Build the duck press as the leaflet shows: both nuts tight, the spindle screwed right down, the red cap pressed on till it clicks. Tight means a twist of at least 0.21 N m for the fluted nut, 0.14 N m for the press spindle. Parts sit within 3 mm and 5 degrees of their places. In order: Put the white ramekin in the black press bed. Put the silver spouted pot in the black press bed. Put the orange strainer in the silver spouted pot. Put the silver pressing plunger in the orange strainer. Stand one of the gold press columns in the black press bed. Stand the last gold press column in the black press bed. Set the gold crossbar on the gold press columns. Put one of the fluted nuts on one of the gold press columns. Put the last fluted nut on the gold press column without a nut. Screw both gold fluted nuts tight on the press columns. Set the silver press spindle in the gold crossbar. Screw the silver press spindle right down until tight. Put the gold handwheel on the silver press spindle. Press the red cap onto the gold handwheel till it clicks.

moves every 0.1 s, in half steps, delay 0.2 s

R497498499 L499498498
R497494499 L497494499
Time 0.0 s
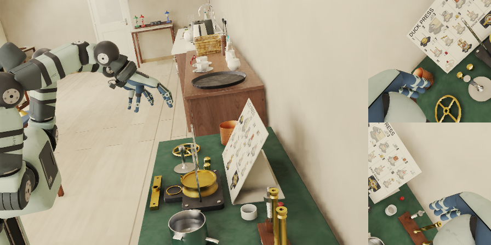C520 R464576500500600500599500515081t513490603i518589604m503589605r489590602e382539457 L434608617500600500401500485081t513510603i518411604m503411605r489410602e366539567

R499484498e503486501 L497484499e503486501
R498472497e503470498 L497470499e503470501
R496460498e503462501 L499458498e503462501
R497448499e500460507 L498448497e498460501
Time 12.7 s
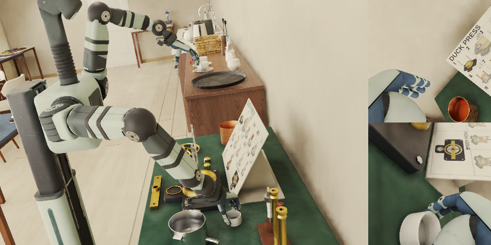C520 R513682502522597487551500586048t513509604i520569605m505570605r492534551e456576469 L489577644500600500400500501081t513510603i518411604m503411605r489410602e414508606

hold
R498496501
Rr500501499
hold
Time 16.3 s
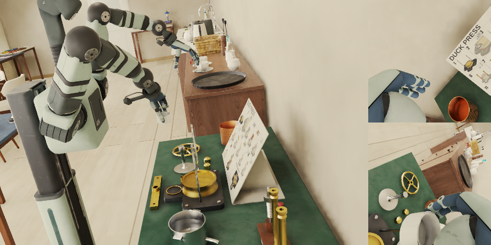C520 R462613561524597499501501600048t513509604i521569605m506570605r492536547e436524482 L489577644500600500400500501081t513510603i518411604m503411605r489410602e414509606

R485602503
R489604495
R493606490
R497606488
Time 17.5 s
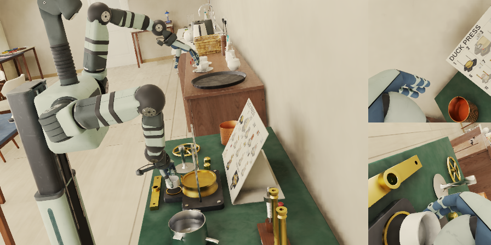C520 R460673556524597499501501600048t514509605i521569605m505569605r491536547e463570490 L489577644500600500400500501081t513510603i518411604m503411605r489410602e414508606

hold
R497504502
R495510503
R496510501
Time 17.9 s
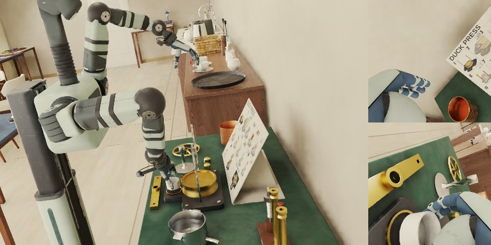C520 R460673556524597499501501600048t514509605i521569605m505569605r491536547e463571490 L489577644500600500400500501081t513510603i518411604m503411605r489410602e414508606

R497506499
R497502499
hold
hold
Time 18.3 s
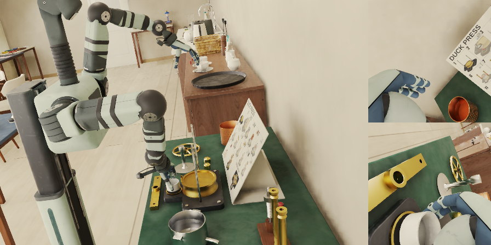C520 R460676557524597499500501600048t514509605i521569605m505569605r491536547e464572491 L489577644500600500400500501081t513510603i518411604m503411605r489410602e414508606

R499506498
R498512497
R498514497
R497510499
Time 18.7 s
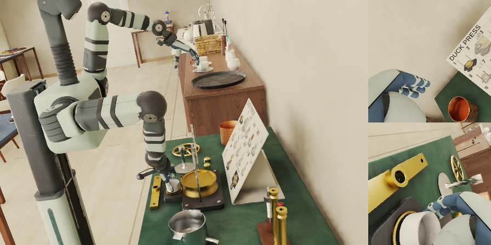C520 R460677557524597499501501600048t514509605i521569605m505569605r491536547e464574491 L489577644500600500400500501081t513510603i518411604m503411605r489410602e414508606

R497504499
hold
hold
hold
hold
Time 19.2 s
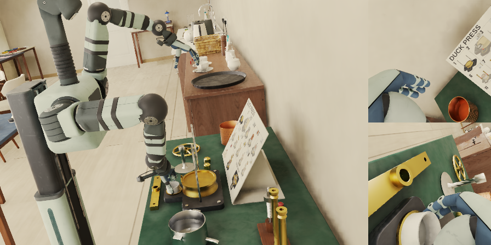C520 R460679557524597499500501600048t513509605i520569605m505570605r491536547e464575491 L489577644500600500400500501081t513510603i518411604m503411605r489410602e414508606

R498502497
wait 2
Rt500514499i498493500m500494500
Rt500505500i499498500m500498500
Rt500499500i501500500m500500499
Ri501500500m500500499
Rt500499500i501500500m500501500
Ri500501500
Rt500497500i500503500m500503501
R497500499t500494500i499507500m500506500r500499502
Rt500493500i499508500m500507500r500499504
Rr500499504
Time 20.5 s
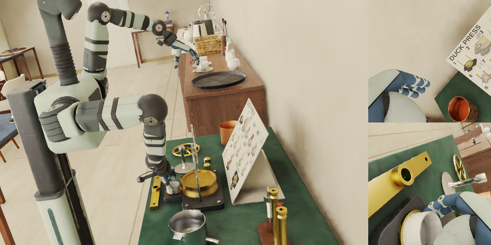C520 R460679556524597499500501600057t513505605i521574605m505575605r491536548e464576491 L489577644500600500400500501081t513510603i518411604m503411605r489410602e414508606

Rm500502500r501499505
hold
R499496498r500499503
R500484500r500499502
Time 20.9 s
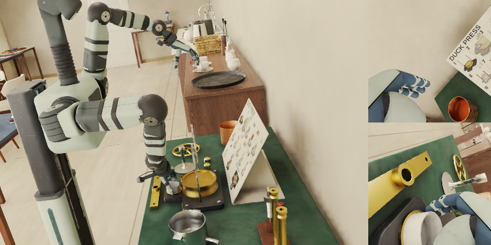C520 R460679556524597499500501600067t513500605i520579605m505579605r492535553e464576491 L489577644500600500400500501081t513510603i518411604m503411605r489410602e414508606

R498470501
R497462499
R497464499
R497478499
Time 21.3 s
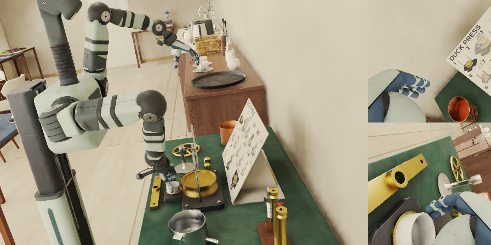C520 R460674556524597499501501600067t513499605i520579605m505579605r492534555e463570491 L489577644500600500400500501081t513510603i518411604m503411605r489410602e414508606

hold
hold
hold
R504474481495496503500t500503500i500497500m500496500
R509448457490492510500t500507500i500493500m500493500
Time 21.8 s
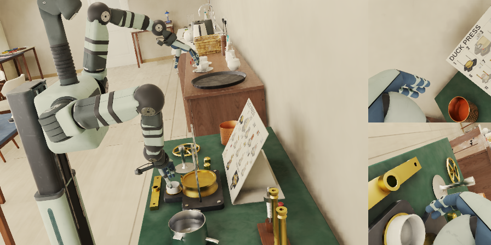C520 R460671556524597499501501600067t513499605i520579605m505579605r492534555e463568490 L489577644500600500400500501081t513510603i518411604m503411605r489410602e414508606

R514442435486490512500t500509500i500490500m500490500
R515448419483488511500t499511500i500489500m500490500
R518458405482488512500t499511500i500489500m500489500e460440452
R520468399482488512500t500510500i500490500m500490500
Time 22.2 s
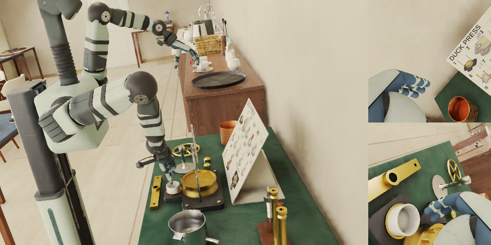C520 R462661545518598492494509599052t513507605i520571605m505571605r492534555e457551483 L489577645500600500400500501081t513510603i518411604m503411605r489410602e414508606

R522482398482488512500t500508500i500495500m500495500
R523494399481486511500t500503500i500496500m500497500
R523508402482488510500t500500499i500499500
R520518406484490509500t500505499i500496499m500496499r500500499
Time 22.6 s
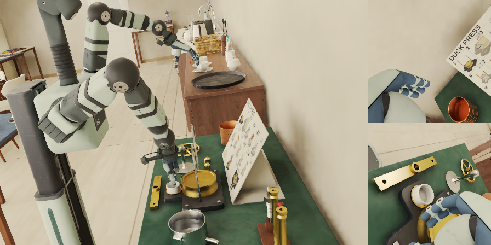C520 R467655520510597479481523596029t512518605i520560605m505560605r492534555e449543475 L489577644500600500400500501081t513510603i518411604m503411605r489410602e414508606

R513528423491494504500t500501500i500499500m500499500r500500501
R508532444t500504500i500498500m500498500r500501500
R503520469t500499500i500501500m500501500r500500501
Rt500499500i500501500m500501500
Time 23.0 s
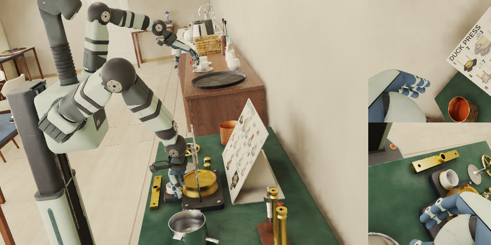C520 R471661503507596472476529593025t513521604i520558605m505558605r492534555e450546472 L489577644500600500400500501081t513510603i518411604m503411605r489410602e414508606

hold
R497498502
hold
hold
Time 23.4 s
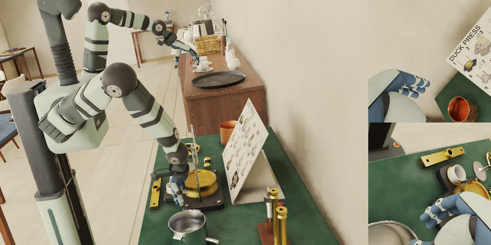C520 R471662501507596472476529593026t512520604i520558605m505559605r492534556e450546472 L489577644500600500400500501081t513510603i518411604m503411605r489410602e414508606

hold
R498498501
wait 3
R501516502
R503532501
R500536500
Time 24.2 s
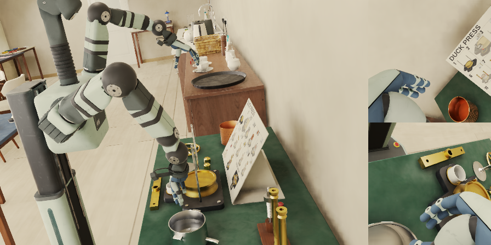C520 R471662501507596472476529593026t512520604i520559605m505559605r492534556e450547472 L489577644500600500400500501081t513510603i518411604m503411605r489410602e414508606

R500532500
R498530501
R497530499e511530498
R497528499e509532496
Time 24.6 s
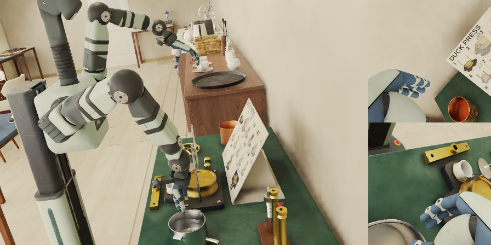C520 R472670501507596472476529593026t512520604i520559605m505559605r492534556e454554473 L490577644500600500400500501081t513510603i518411604m503411605r489410602e414508606

R499526498
R499516498
R500504500
hold
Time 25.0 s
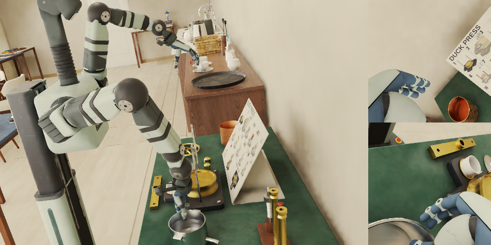C520 R472676501507596472476529593026t512520604i520559605m505559605r492534556e455559473 L489577644500600500400500501081t513510603i518411604m503411605r489410602e414508606

hold
R497500499
R498502497
R498502497
hold
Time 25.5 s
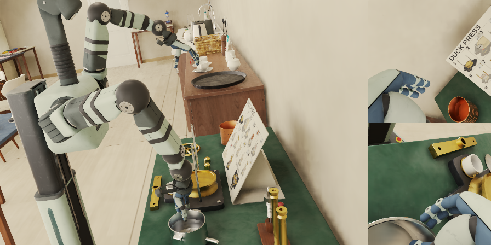C520 R472676501507596472476529593026t512520604i520559605m505559605r492534556e455559473 L489577644500600500400500501081t513510603i518411604m503411605r489410602e414508606

hold
Rt500501500i500499500m500499500
Rt500504500i500495500m500495500
hold
Rt500504500i500495500m500495500
Rt500503500i500495500m500495500
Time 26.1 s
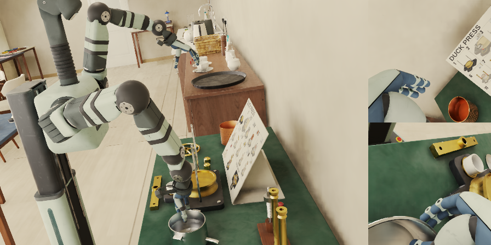C520 R472677501507596472476529593021t513522604i520556605m505556605r492534556e455559472 L489577644500600500400500501081t513510603i518411604m503411605r489410602e414508606

Rt500503500i500495500m500495500
Rt500503500i500495500m500495500
Rt500504500i500495500m500495500
Rt500504500i500495500m500495500
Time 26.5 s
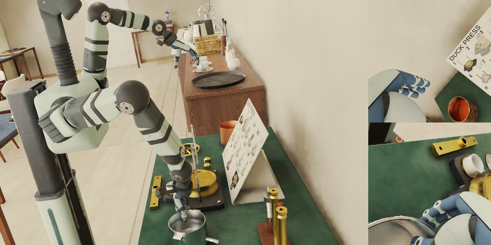C520 R472677501507596472476529593012t513526604i520550605m505550605r492534556e455559472 L489577644500600500400500501081t513510603i518411604m503411605r489410602e414508606

Rt500504500i500494500m500495500
Rt500504501i500499500m500500499
Rt500504500i499500499m500501499
Rt500505500i499501499
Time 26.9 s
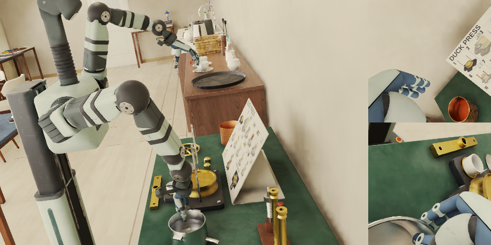C520 R472676501507596472476529593002t513530605i521545607m505545606r492534556e455559473 L489577644500600500400500501081t513510603i518411604m503411605r489410602e414508606

Rt501509497i498491497m500496499r500500499
Rt503525488i496483493m499488494r500500498
Rt506537476i493476487m498482489r500500497
Rt507540472i491474486m498481488
Rr500500498
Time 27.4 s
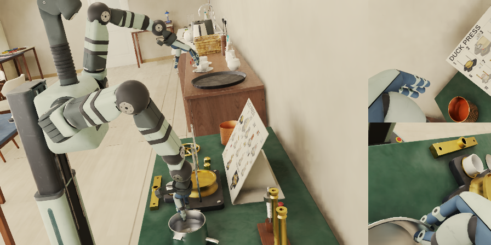C520 R472677501507596472476529593000t513533604i520544606m505544604r492534555e455559472 L489577644500600500400500501081t513510603i518411604m503411605r489410602e414508606

R497492499i491476486r500500498
R497482499497500499500i491477487r500500498
R498464501
R498454504m498481487r500500498
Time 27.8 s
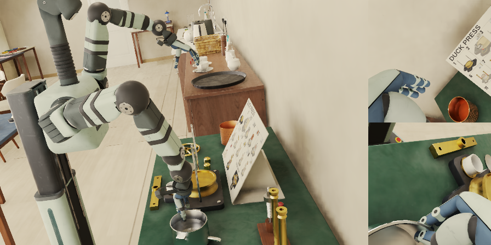C520 R472676501507596473476528593000t512533604i521542605m505544605r492534552e455558472 L490577644500600500400500501081t513510603i518411604m503411605r489410602e414508606

R498462504
hold
R498494501r500501498
hold
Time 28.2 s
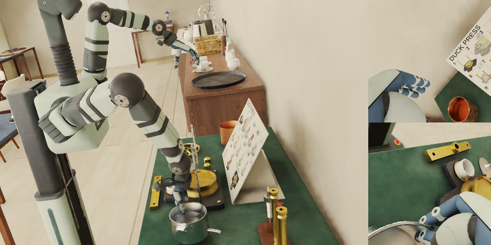C520 R472669501507596473476528593000t512534604i521542606m505544605r492534550e453553472 L489577644500600500400500501081t513510603i518411604m503411605r489410602e414508606

R499492503496502498500
R508468504496516498500
R516442506496530498500r500501499
R519434506499534498500
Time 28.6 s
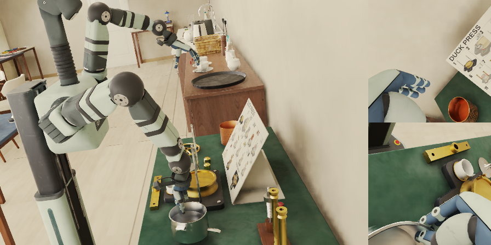C520 R472668501506596472478529593000t512534604i521542606m505544605r492535548e452551471 L490577644500600500400500501081t513510603i518411604m503411605r489410602e414508606

R520434508499536498500
R521434510497538499500
R519436514497536499500
R517436515497536499500
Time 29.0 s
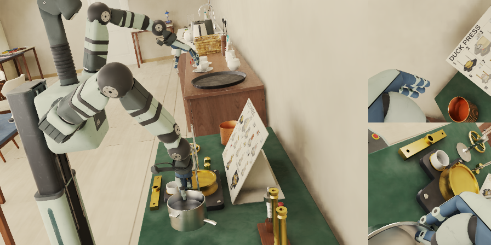C520 R477655502499596472504528596000t512534604i521542606m505544605r492536547e445542468 L489577644500600500400500501081t513510603i518411604m503411605r489410602e414508606

R516438516497536499500e478474496
R517438515497536499500e479478497
R520440515499536498500e481474508
R520440518499534498500e484472516
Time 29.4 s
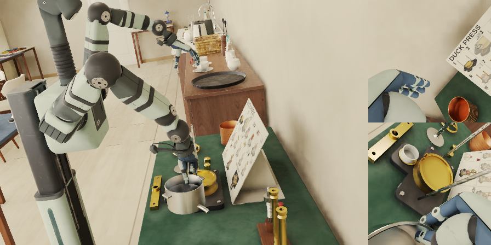C520 R481642506491596473531529591000t512534604i521542606m505544605r492536547e439536467 L490577644500600500400500501081t513510603i518411604m503411605r489410602e414508606

R519440521497534499500e486472519
R522438521497536499500e489474522
R523440523497536499500e491474526
R520440525497536499500e493476529
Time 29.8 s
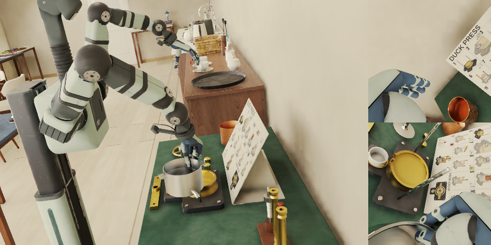C520 R485629509485596477555528579000t512534604i521542606m505544605r492536547e435530469 L490577644500600500400500501081t513510603i518411604m503411605r489410602e414508606

R518440526498536501500t509539472m498480486r500501500e493476532
R521442527498536501500e496476537
R520444530498536501500e498478540
R521446531497536499500e499480542
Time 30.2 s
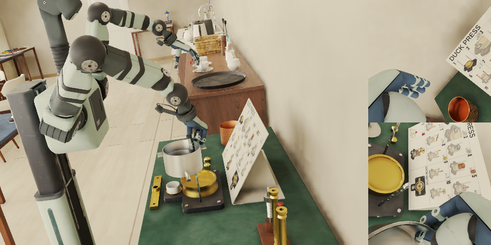C520 R490617515479596482574528561000t512534604i521542606m505544605r492536547e433525475 L489577644500600500400500501081t513510603i518411604m503411605r489410602e414508606

R520448532497536499500e502484545
R521446534498536501500e503484547
R519448535498536501500e503486551
R520452537498536501500e506488554
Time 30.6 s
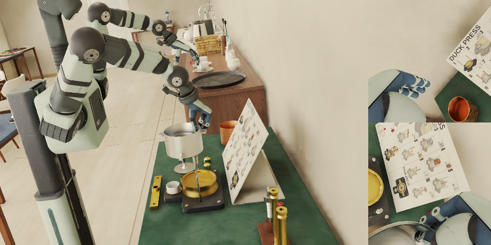C520 R495606522476596488589527538000t512534604i521542606m505544605r492536547e432521483 L490577644500600500400500501081t513510603i518411604m503411605r489410602e414508606

R519456538498536501500e508492558
R519460542498536501500e510496561
R520466547498536501500e514502566
R518476551498534501500e516508569
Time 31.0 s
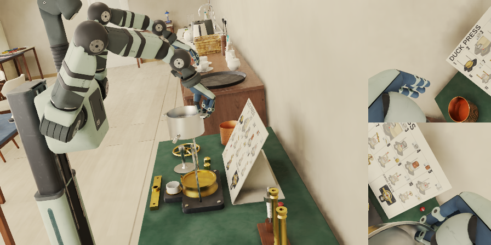C520 R500596531474596495596527511000t512534604i521542606m505544605r492536547e433519495 L489577644500600500400500501081t513510603i518411604m503411605r489410602e414508606

R514486556500534500500e518514572
R512504553501536502500e520522569
R506524544501536502500e523526562
R497542531498536501500
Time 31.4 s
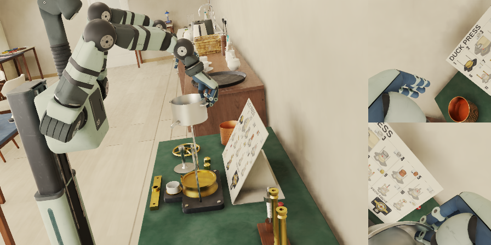C520 R505593545474597504595526482000t512534604i521542606m505544605r492536547e437521510 L489577645500600500400500501081t513510603i518411604m503411605r489410602e414508606

R491552518498536501500
R485556506501536502500
R481558496502536503500
R479556487502536503500
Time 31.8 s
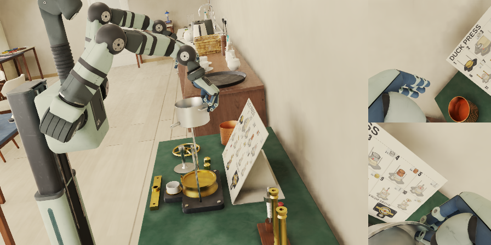C520 R505603550476597509588526459000t513534604i521542606m505544605r492536547e441527517 L490577645500600500400500501081t513510603i518411604m503411605r489410602e414508606

R478554481501536502500
R478554481501536502500
R478554481501536502500
R479554480499536503500
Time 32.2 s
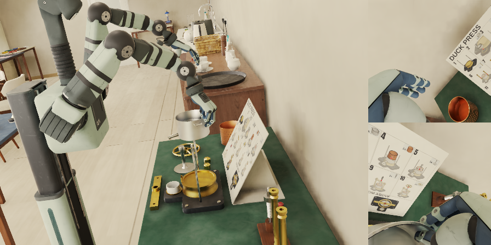C520 R501617548479597516573526436000t513534604i521542606m505544605r492536547e446532518 L490577644500600500400500501081t513510603i518411604m503411605r489410602e414508606

R481556479499534503500
R487558485501522502500
R493564490
R497566495501502502500
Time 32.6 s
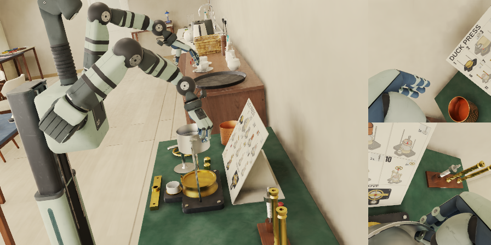C520 R497630545484597520554526420000t513534604i521542606m505544605r492536547e452540518 L490577645500600500400500501081t513510603i518411604m503411605r489410602e414508606

R496568498m498479485
R496564498503500501500
R496554498
R496528498
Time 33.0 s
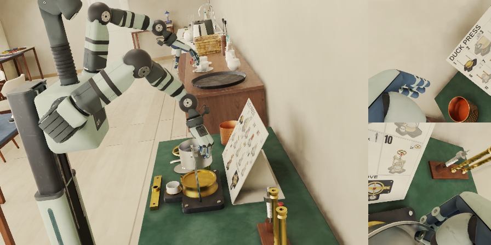C520 R497647544484597520552525418000t513534604i521542606m505544605r492536547e456550520 L490577645500600500400500501081t513510603i518411604m503411605r489410602e414508606

hold
hold
hold
R499496498504500502500
